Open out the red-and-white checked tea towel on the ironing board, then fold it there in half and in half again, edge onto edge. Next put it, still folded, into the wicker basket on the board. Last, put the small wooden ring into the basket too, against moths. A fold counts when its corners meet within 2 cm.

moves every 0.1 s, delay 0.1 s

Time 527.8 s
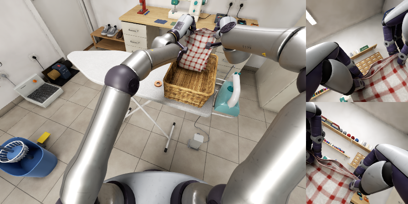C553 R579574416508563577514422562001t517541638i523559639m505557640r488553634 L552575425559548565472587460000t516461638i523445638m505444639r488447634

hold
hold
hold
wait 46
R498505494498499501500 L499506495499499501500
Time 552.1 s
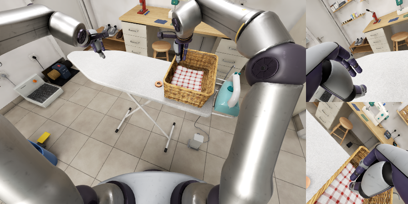C553 R537595390509600497520501598000t517541637i523557639m506557638r488556634 L436587393507596529530525408029t517471637i524427638m505426638r486426634

R549506497500501500500t500505500
R544514497501502499500t500502499i500498499m500499499
R530527499500502499500t500505498i500496498m500498499
R516537501499502499500t501509496i499493497m500497498
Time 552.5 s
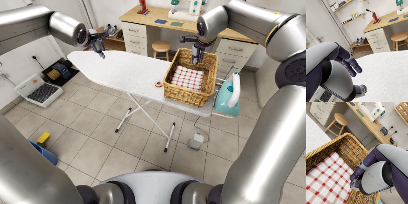C553 R555601389509600497522500598000t516544637i523556638m505555638r488556634 L436587393507596529530525408029t517471637i524427638m505426638r486426634

R508543503t500504499i500497499m500499500
R506541502
R505536501
R503527501500500500500t501503499
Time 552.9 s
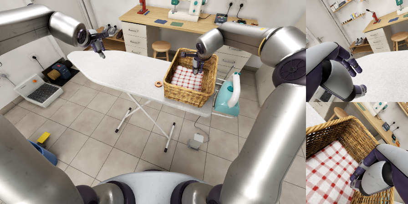C553 R559618390510599496523501597000t516545637i523556638m505555638r488556634 L436587393507596529530525408029t517471637i524427638m506426638r486426634

R502515501
hold
hold
hold
R500488499502500500500i500498499m500500499r500501500 L512502499499503502500t500503500i500497500m500497500r500497500
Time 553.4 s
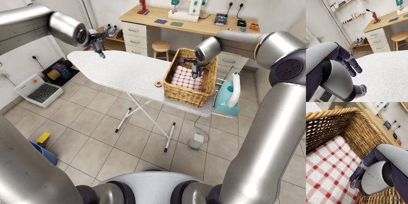C553 R559622390510599496523501597000t516545636i523556638m506555638r488556634 L436587393507596529530525408029t517471637i524427638m506426638r486426634

R501475497504500500500t500495501i501506501m500508501r499509501 L526504498497507504500t500508500i501491500m500492500r499491500
R503462494507500501500t500480502i502521502m500522502r498520502 L539507497495511506500t500513500i501486500m500487500r499487500
R503456492508500501500t500470500i503530500m500532501r497529500 L547508496494514507500t500516500i502484500m500484500r499485500
R504453489509501501500t500475499m500524499r498520499 L553510495494515507500t500512500r499489500
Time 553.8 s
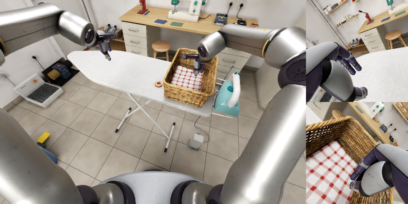C553 R560610389509600504523494597021t516533638i524570640m506570639r486571635 L449589391504597523517522404050t516481637i526415638m506415638r485415634

R504455484508501501500i501513498m500513498r499510499 L554511496495514507500
R508465472505500500500r499506499 L555514497495513504500
R511476460502500500500 L554517498495511502500
R512482453i500501500 L552518499495509501500
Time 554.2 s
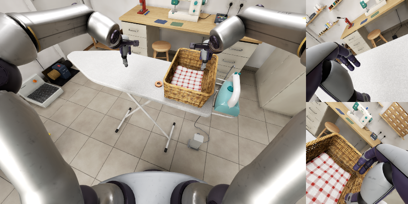C553 R563593379509599514524485596059t516513637i526589638m505589638r485589634 L472595389499599515495515401067t516490637i526407638m506407638r484406634

R513484449501501501500 L553519498495508500500
R514486449502501501500 L550520499496507500500
R516486449502502500500 L546522500496506500500
R519486449502504500500 L534527501496505500500
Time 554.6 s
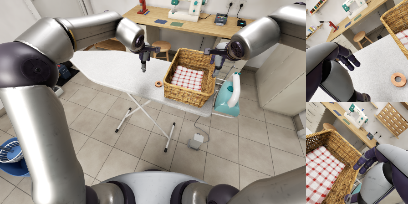C553 R568586358508598517525481595060t516513636i526589638m506589638r485590633 L494603388499600508484508402067t516490637i526407638m506407638r484406634

R522486449503505501500 L523531502497505501500
R523487451504506501500 L516532503498504501500
R523488453505506501500 L514531503498503500500
R519491463504506501500 L510526503498503500500
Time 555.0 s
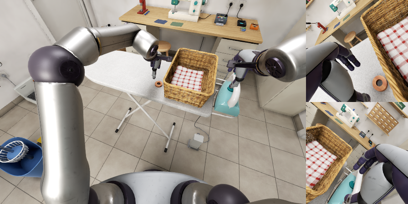C553 R577580336509597523533476591060t516513636i526589638m505589638r485590633 L504617389498600503477503403067t516490637i526407638m505407638r484406634

R514493473503505500500 L508519502498502500500
R507497486 L504510501
R502499495500501500500
hold
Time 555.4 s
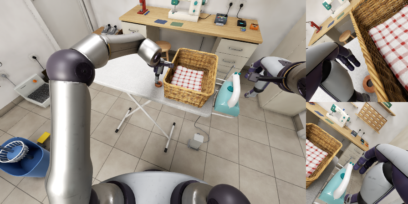C553 R583577327510596526538472588060t516513636i526589638m506589638r485590633 L507623389498600501475500403067t516490637i526407638m506407638r484406634

hold
L502508501500501500500
L505516501
L506521501500501500500
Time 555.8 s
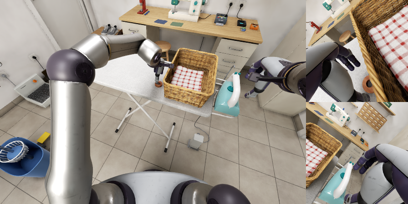C553 R582577327510596526538472588060t516513636i526589638m506589638r485590633 L508626390498600501474500403067t516490637i526407638m505407638r484406634

L505520500
L503518500500501500500
L501514500
L500512500
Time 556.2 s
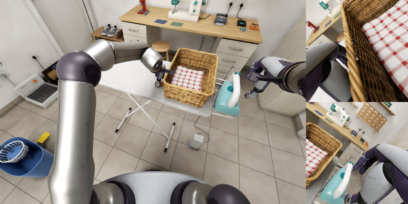C553 R582577327510596526538472588060t516513636i526589638m505589638r485590633 L510634390498600501473500404067t516490637i526407638m505407638r484406634

L500511500
L500507500
hold
hold
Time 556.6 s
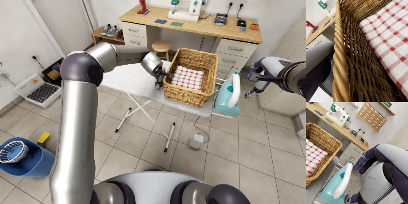C553 R582577327510596526538472588060t516513636i526589638m506589638r485590633 L510637390498600501473500404068t516490637i526407638m506407638r484406634

L499504500
L499506500
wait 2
L500504500t500494500i500505500m500505500r500505500
L500502500
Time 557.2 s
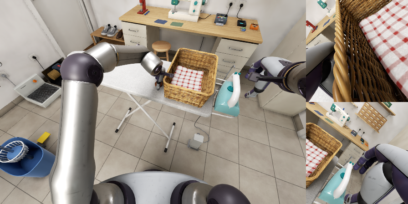C553 R582577327510596526538472588060t516513636i526589638m505589638r485590633 L510637390499600500473500404068t516491637i526407638m506407638r484406634

Li500505500r500505500
L499502500t500494500i500505500m500505500r500505500
Li500505500m500505500r500505500
Li500505500m500505500r500505500
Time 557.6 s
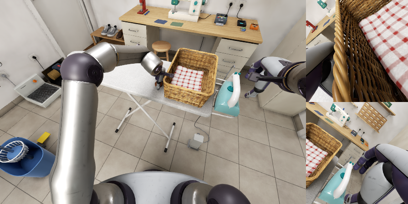C553 R582577327510596526538472588060t516513636i526589638m505589638r485590633 L509637390498600500473500404059t516488637i526414638m506413638r485413634

Lt500495500i500505500m500505500r500505500
Lt500494500i500505500m500505500r500505500
Li500505500m500505500r500505500
Lt500494500i500505500m500505500r500505500
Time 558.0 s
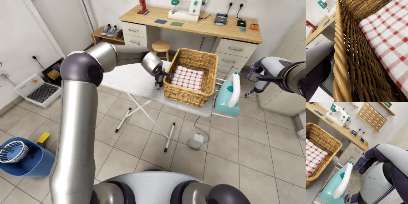C553 R582577327510596526538472588060t516513636i526589638m505589638r485590633 L509637390498600500473500404051t516487637i525420638m505419638r486420634

Lt500494500i500505500m500505500r500505500
Lt500494500i500505500m500505500r500505500
Lt500493500i500505500m500505500r500505500
Lt500493500i500505500m500505500r500505500
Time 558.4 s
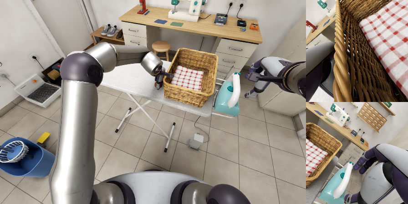C553 R582577327510596526538472588060t516513636i526589638m506589638r485590633 L509637390498600500473500404043t516485637i524426638m506426638r486426634

Lt500492500i500505500m500505500r500505500
Lt500497500i499505500m500505500r500505500
Li499506500m500499500r500505500
Lt501493499i500501499m500501499r500504500
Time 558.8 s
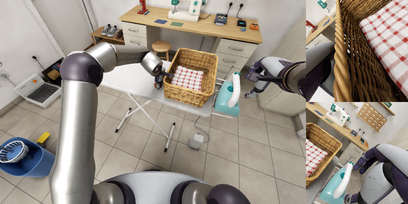C553 R582577327510596526538472588060t516513636i526589638m506589638r485590633 L509637390498600500473500404037t516485637i524432638m506430638r487433634

Lt501488499i500501499m500502499
Lt501484498i500502499m500504499
Li500504499r500502499
Lt500485498i500505498m500506498r500503499
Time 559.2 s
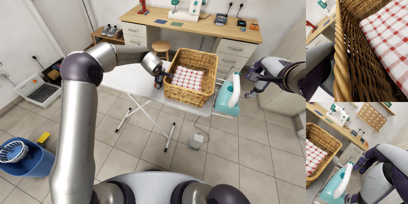C553 R582577327510596526538472588060t516513636i526589638m506589638r485590633 L509637390498600500473500404034t517482637i524434638m506429638r487435634

Lt500486498
L500500501i500504499r500502499
L500496500
L500492500
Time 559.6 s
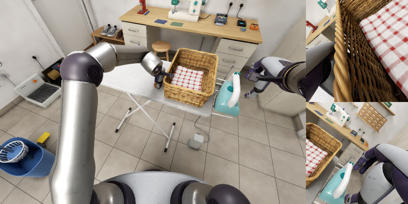C553 R582577327510596526538472588060t516513636i526589638m506589638r485590633 L509637390498600500473500404033t517481637i524434637m506429638r487436633

L500488500t499489499r500499500
L500485500t499491499i500503499
L500484500
L500489500
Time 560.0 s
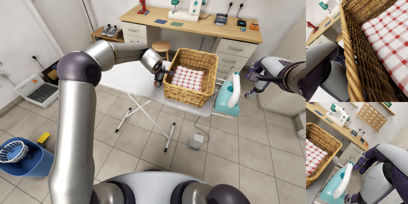C553 R582577327510596526538472588060t516513636i526589638m506589638r485590633 L509632390498600501473500404033t516481637i524434637m506429638r487436633

hold
hold
hold
L499488500501500500500
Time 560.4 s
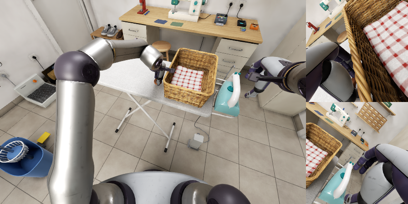C553 R582577327510596526538472588060t516513636i526589638m506589638r485590633 L509630390498600501473500404033t516481637i524434637m506429638r487436633

L498474500503500499500
L498463500504499499500
L497458500504499499500
L497455500504499499500
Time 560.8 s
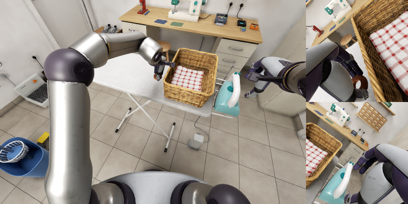C553 R582577327510596526538472588060t516513636i526589638m505589638r485590633 L508615390500600506474506404033t516481637i524434637m506429638r487436633

L499456499504500499500
L511462496504500499500
L523471494504500499500
L537483491
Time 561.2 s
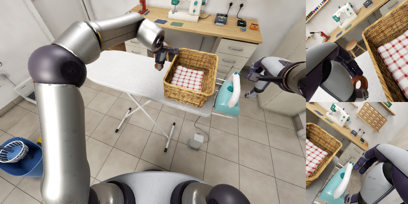C553 R582577327510596526538472588060t516513636i526589638m506589638r485590633 L513599389501599512474512404033t516481637i524434637m506429638r487436633

L545493489502501500500r500498501
L549500488502501500500
L548500488503500499500
L549500488504499499500t499490498r500501500
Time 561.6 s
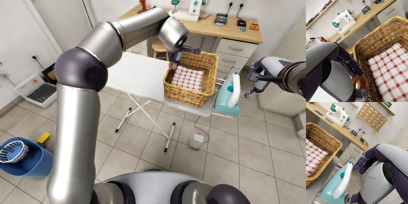C553 R582577327510596526538472588060t516513636i526589638m505589638r485590633 L533597384502599515474515405033t516481637i524434637m505429638r487434634

L547502488503499499500
L541512491
L532522496499500500500
L522531500496501501500
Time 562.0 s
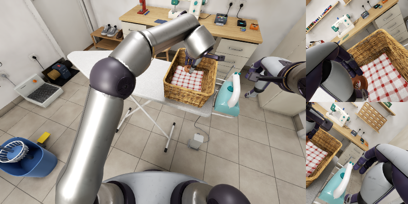C553 R582577327510596526538472588060t516513636i526589638m506589638r485590633 L551602380502599517475517405033t516481637i524434637m506429638r487435634

L514537502494501502500
L508540504493501502500
L508538504494501501500
L506531504495500500500
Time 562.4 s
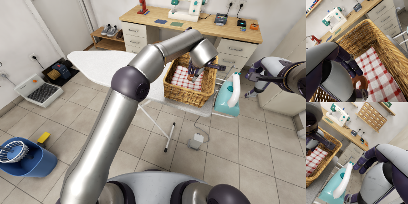C553 R582577327510596526538472588060t516513636i526589638m505589638r485590633 L555618381500600508473507404033t516481637i524434637m505429638r487435634

L504525502496500500500
L503521502497500501500
L503521502
L502520502498500500500
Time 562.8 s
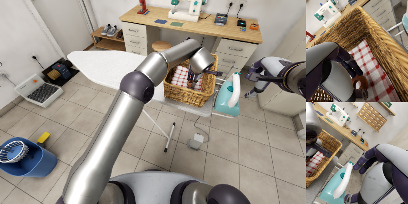C553 R582577327510596526538472588060t516513636i526589638m505589638r485590633 L557628382499600503473502404033t516481637i524434637m505429638r487435634

L501518501498500500500
L500511501
hold
hold
